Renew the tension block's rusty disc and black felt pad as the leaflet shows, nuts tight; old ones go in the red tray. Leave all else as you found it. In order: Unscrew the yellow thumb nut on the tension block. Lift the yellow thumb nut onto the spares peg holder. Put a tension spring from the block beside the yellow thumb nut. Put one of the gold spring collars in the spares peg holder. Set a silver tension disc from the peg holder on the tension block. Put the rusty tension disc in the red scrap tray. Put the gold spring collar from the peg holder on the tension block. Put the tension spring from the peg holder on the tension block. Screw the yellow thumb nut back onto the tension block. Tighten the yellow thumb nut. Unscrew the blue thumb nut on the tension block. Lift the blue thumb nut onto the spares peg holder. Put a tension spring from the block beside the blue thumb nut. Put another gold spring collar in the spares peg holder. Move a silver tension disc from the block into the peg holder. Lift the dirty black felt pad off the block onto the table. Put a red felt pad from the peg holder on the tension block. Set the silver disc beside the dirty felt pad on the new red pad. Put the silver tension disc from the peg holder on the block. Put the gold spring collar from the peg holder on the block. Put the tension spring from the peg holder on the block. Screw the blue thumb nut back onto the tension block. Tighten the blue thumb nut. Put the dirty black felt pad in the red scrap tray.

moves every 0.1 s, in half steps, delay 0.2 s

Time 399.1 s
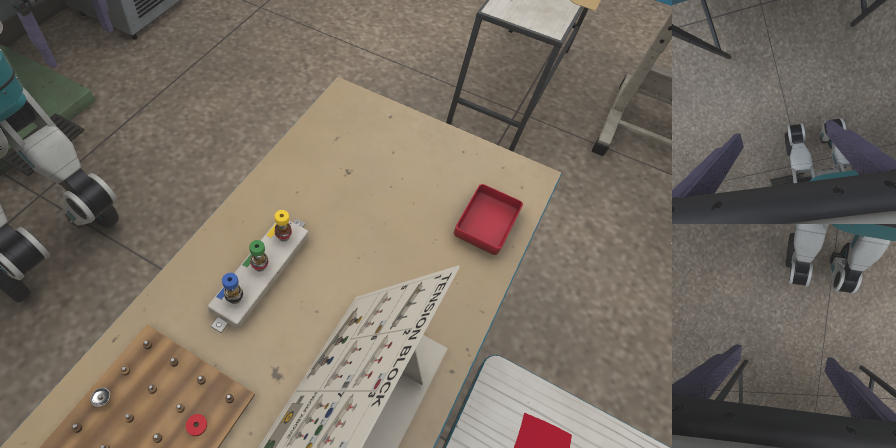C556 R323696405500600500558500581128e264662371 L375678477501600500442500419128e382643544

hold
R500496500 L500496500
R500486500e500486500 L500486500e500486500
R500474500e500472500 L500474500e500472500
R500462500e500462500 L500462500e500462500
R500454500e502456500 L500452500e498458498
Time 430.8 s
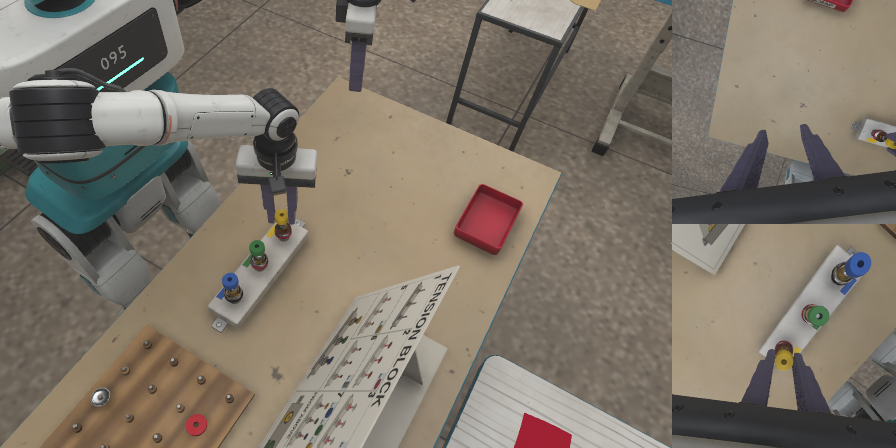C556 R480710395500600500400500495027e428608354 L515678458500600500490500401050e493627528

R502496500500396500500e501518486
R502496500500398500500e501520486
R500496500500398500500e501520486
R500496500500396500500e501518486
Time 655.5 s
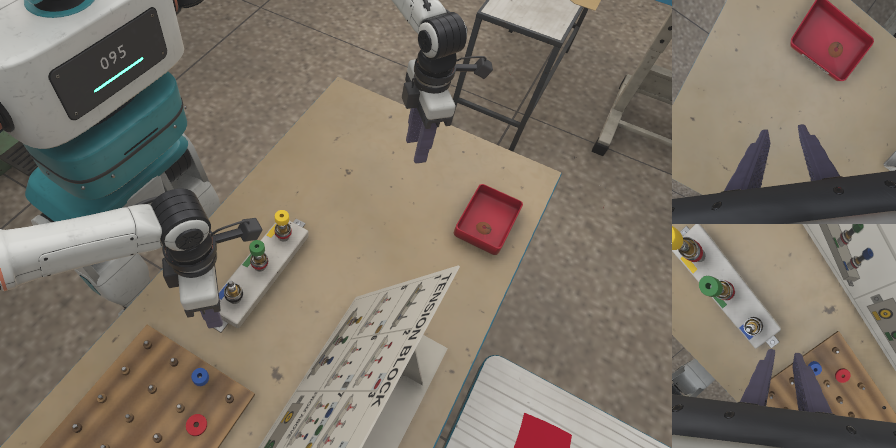C556 R457705346500600499524499403028e390619313 L545700432501600501521501402044e507626496

R511506552
R507516543
R505526526
R502530509
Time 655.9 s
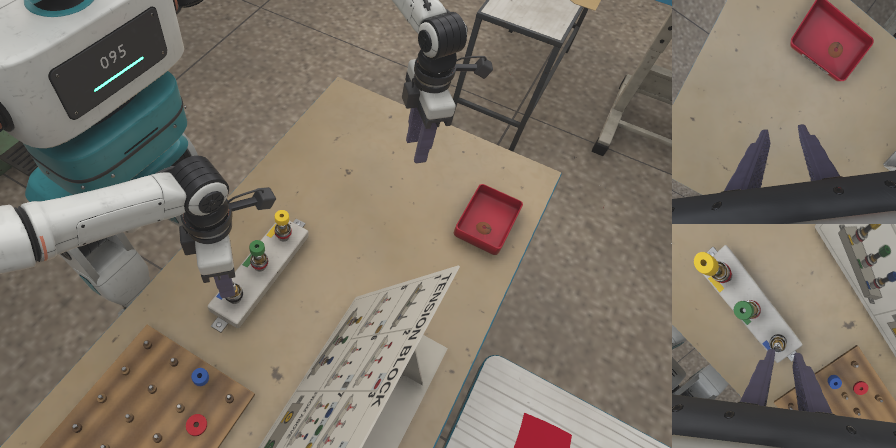C556 R460706359500600500524500403028e400617318 L545700432501600501521501402044e507626496

R500528500
R500524500
R500518500
R500510500
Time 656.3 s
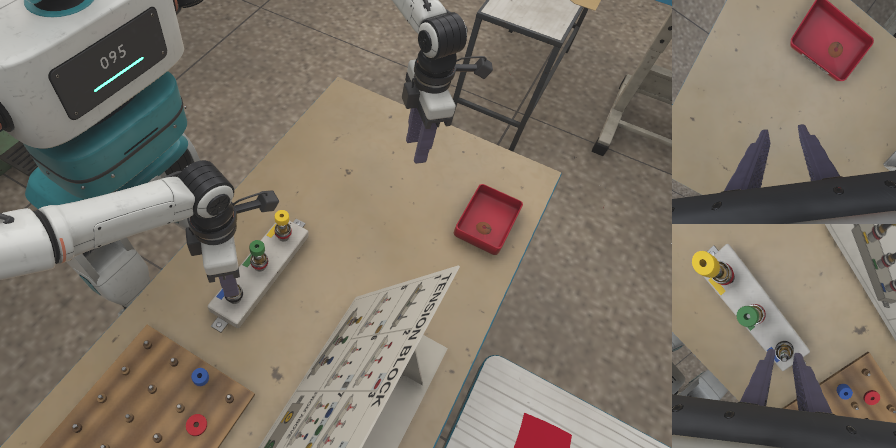C556 R460712361500600500524500403028e403620319 L545700432501600501521501402044e507626496

hold
hold
hold
hold
hold
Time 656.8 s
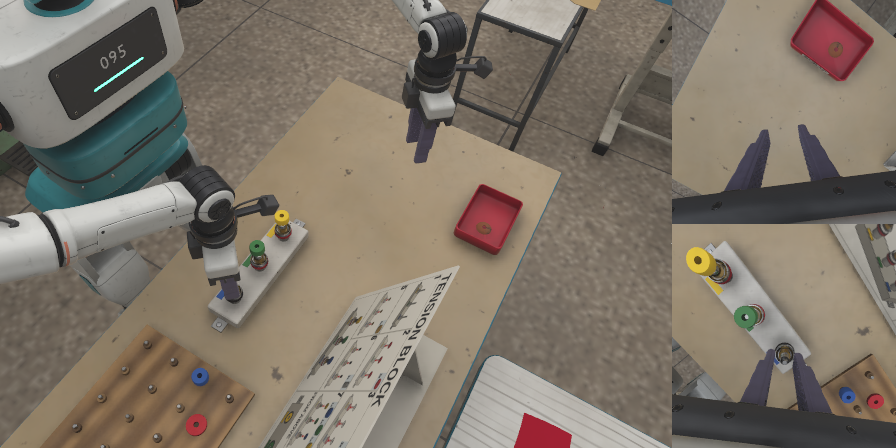C556 R460714361500600500524500403028e403621319 L545700432501600501521501402044e507626496

R500500498500500500482
hold
R500500500
hold
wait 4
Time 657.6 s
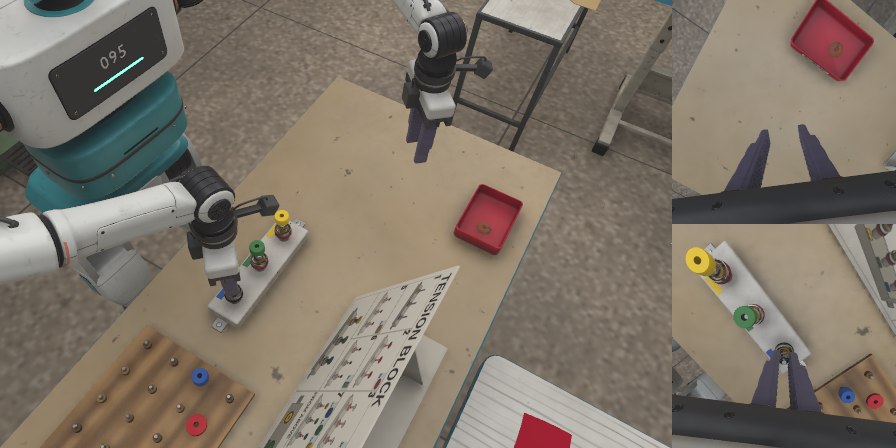C556 R460714361500600500524500403014e403621319 L545700432501600501521501402044e507626496

R500496500
R500490500
R500480500
R500470498
R500462498
R497458495
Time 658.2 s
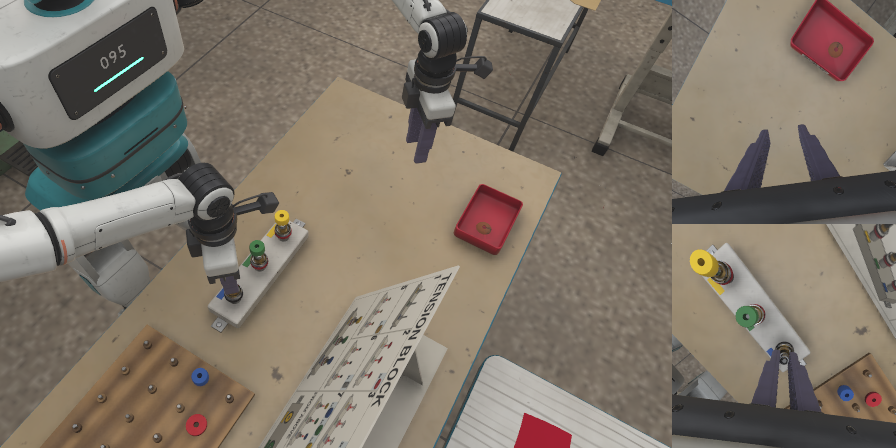C556 R460712361500600500524500403014e403620319 L545700432500600501521501402044e507626496

R484466478
R468482460
R460494448e444496475
R459502446
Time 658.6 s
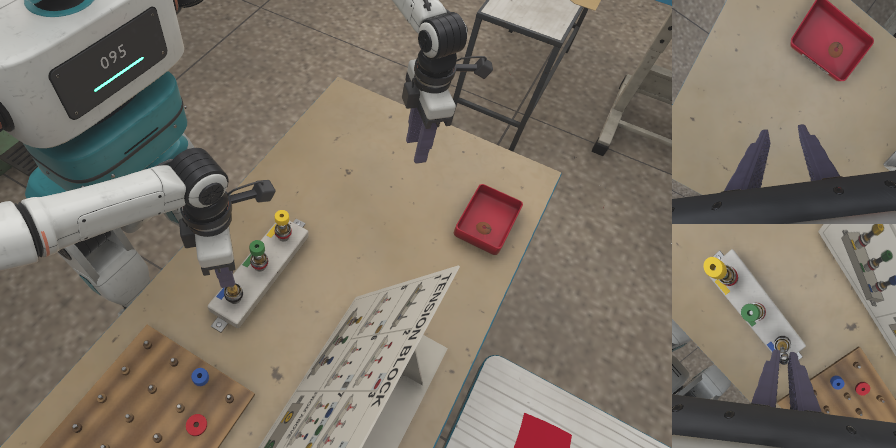C556 R459703359500600500524500403014e399617318 L545700432500600501521500402044e507626496

R458510448
R460518448
R462526449
R463530453
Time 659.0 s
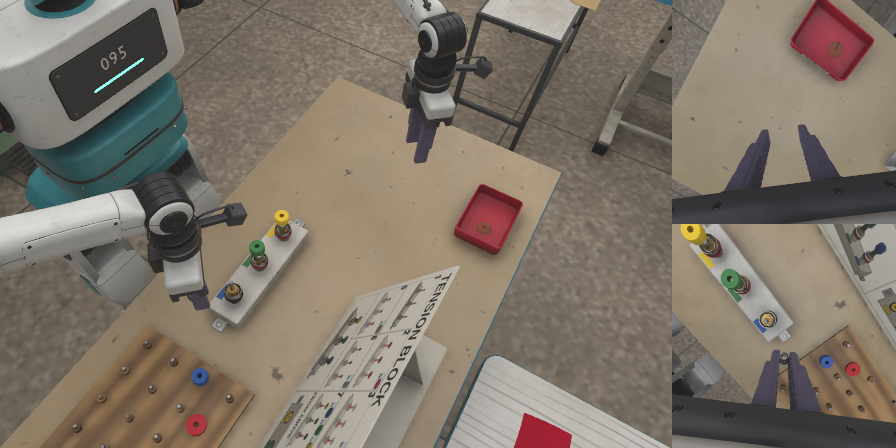C556 R450703347500600500524500403014e386618312 L545700432500600501521501402044e507626497

R466532458
R469532463
R474534468e473512494
R481534475
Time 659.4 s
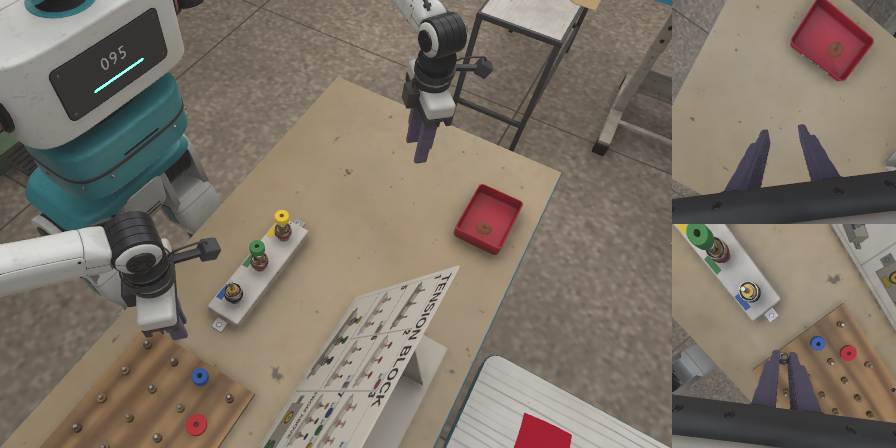C556 R442710337500600500524500403014e375623308 L545700432500600501521500402044e507626497

R489532485
R493532492
R499528496
R500522498
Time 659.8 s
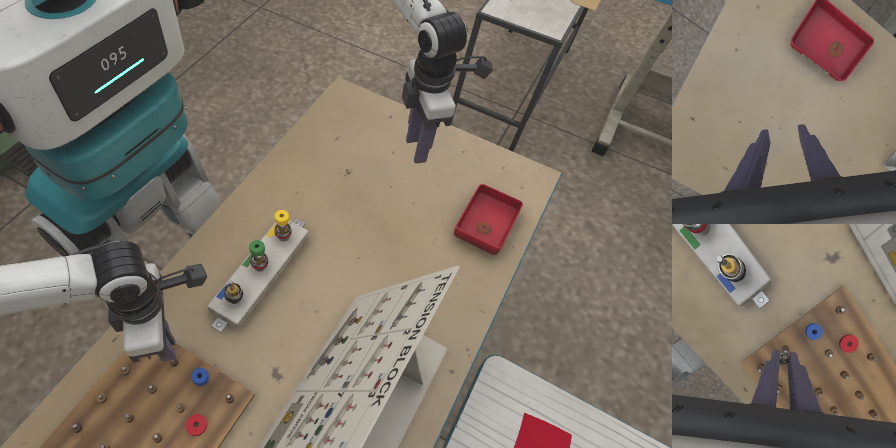C556 R437717331500600500524500403014e370626307 L545700432500600501521501402044e507626497

R502514500
R502510500
hold
hold
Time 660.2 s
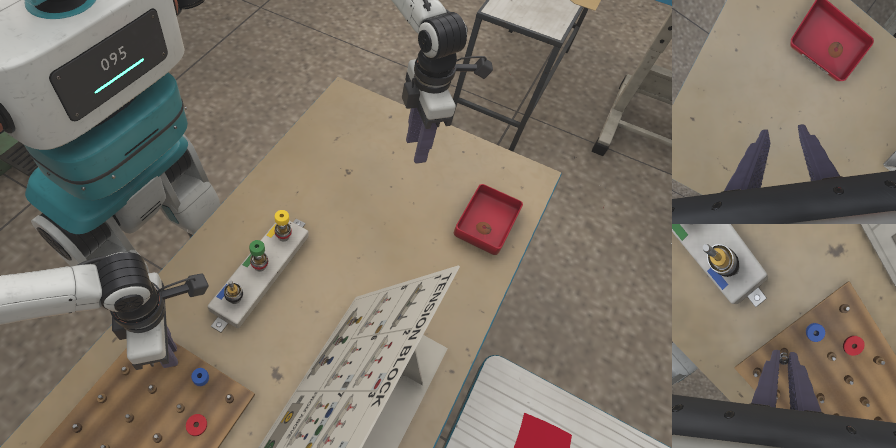C556 R437722331500600500524500403014e371628307 L545700432501600501521501402044e507626497

hold
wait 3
R500502500
R500504500
R500506500
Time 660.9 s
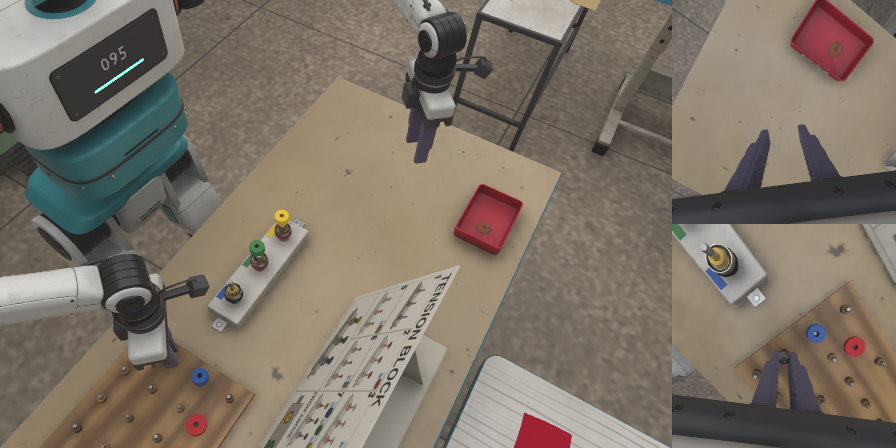C556 R437723331500600500524500403014e371628307 L545700432501600501521501402044e507626496

R500508498
R500510498
R500508500
R500506502
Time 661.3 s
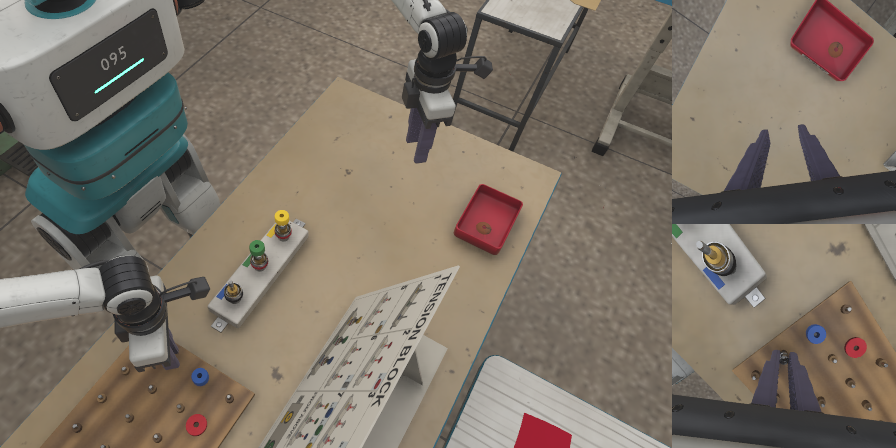C556 R437724331500600500524500403014e372629306 L545700432501600501521501402044e507626496

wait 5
R500502500500500500515
R500502500500500500513
hold
hold
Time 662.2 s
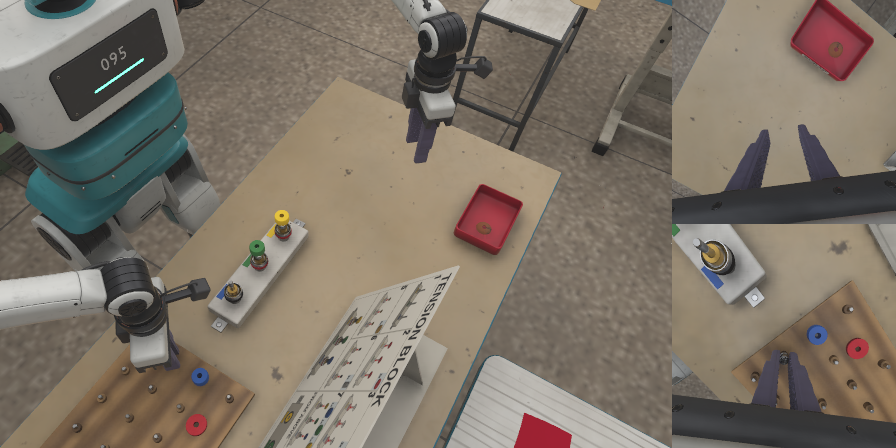C556 R437725331500600500524500403014e372629306 L545700432501600501521501402044e507626496

hold
hold
R500496500
R502490500
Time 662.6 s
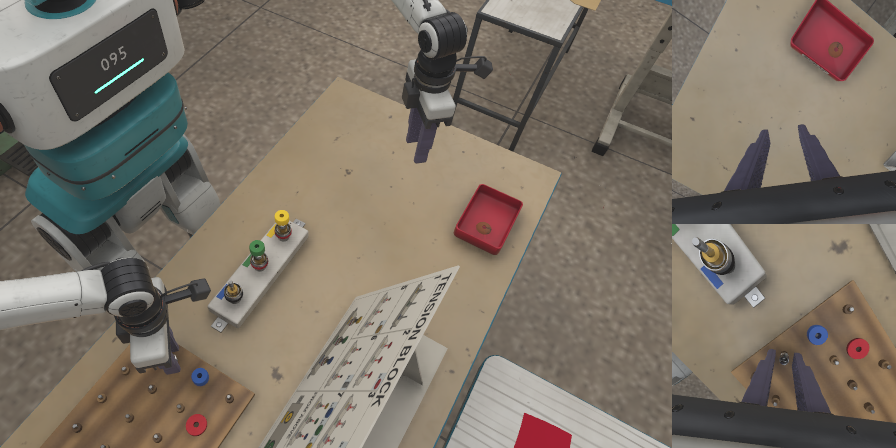C556 R437725331500600500524500403027e372629306 L545700432500600501521501402044e507626497

R502480498
R500470498
R502460502
R507452508
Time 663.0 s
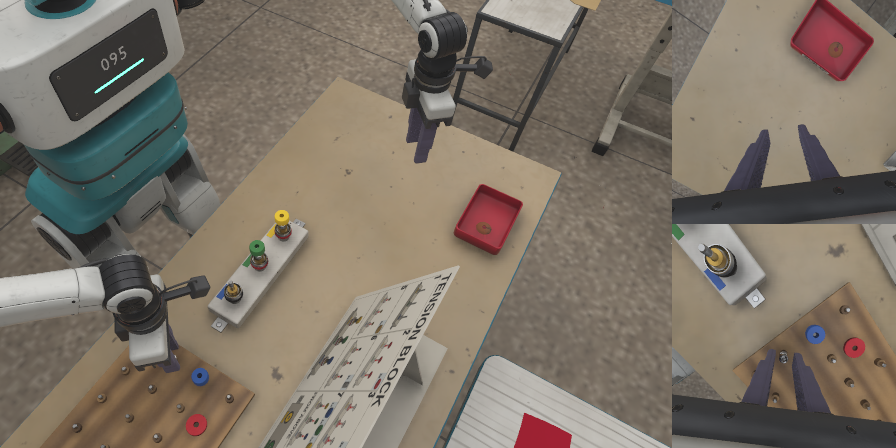C556 R437722331500600500524500403027e372628307 L545700432500600501521501402044e507626496

R514450519e513472507
R527454537e534468512
R536462549500500500505
R541472554
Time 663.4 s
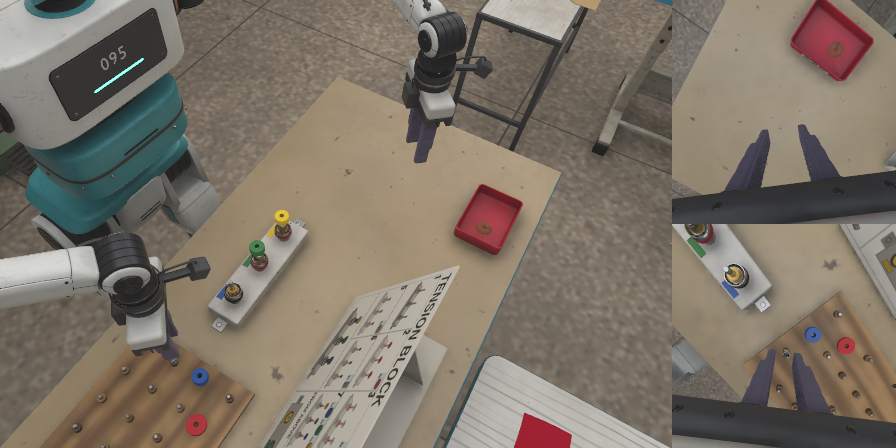C556 R440712334500600500524500403027e372624307 L545700432501600501521501402044e507626496

R543478557
R545484557
R545490557
R543496555
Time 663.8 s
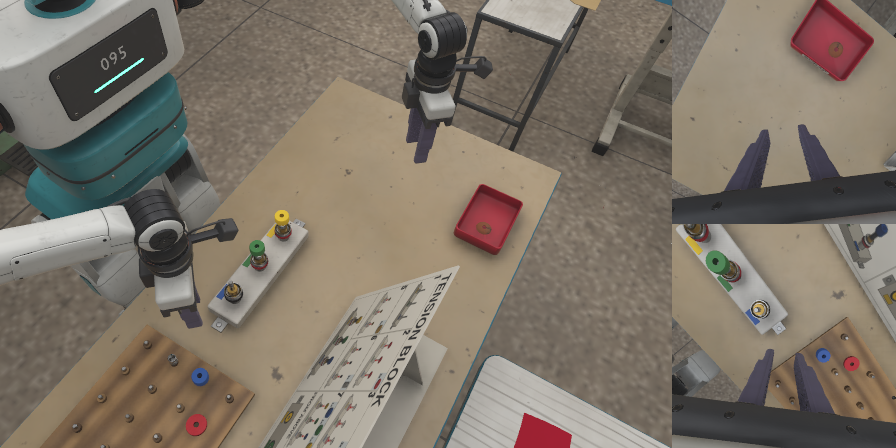C556 R449706346500600500524500403032e384619311 L545700432501600501521501402044e507626496

R538502549
R533508544e547496527
R524518532500500500503
R511532517
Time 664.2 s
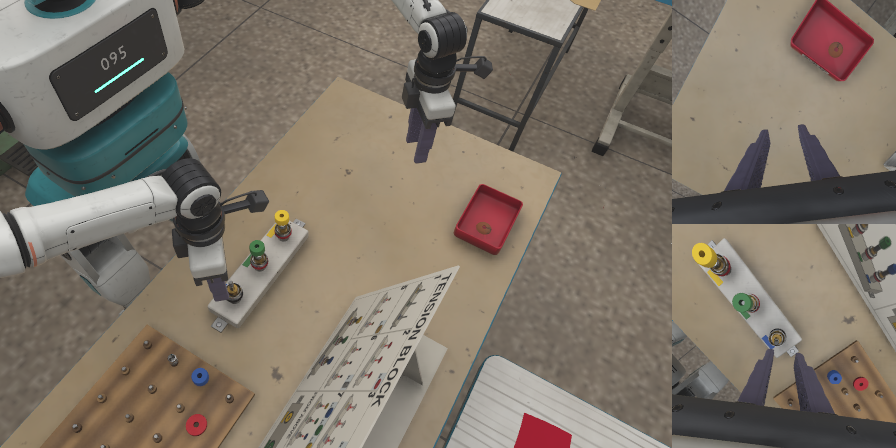C556 R458705357500600500524500403032e397618316 L545700432501600501521501402044e507626496

R503538505
R500536500
R500530500500500498494
R502522500
